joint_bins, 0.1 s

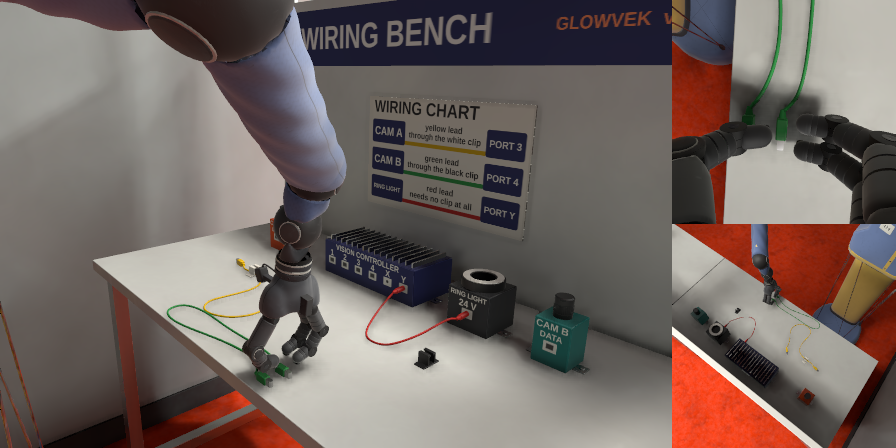R joints 63 73 -99 112 -55 -11 120, 515 -455 24, -2 17 -99, 100 6 -1, 22, tips 0 -23 159, 15 21 160, -15 21 160. Torso joints 929. Base. Camera 36 -1150 518, 63 73 -28, 76 -65 1

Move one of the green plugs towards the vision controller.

127 127 128 125 130 131 127 37 128 128 128 128 128 128 128 128 128 128 128 128 128
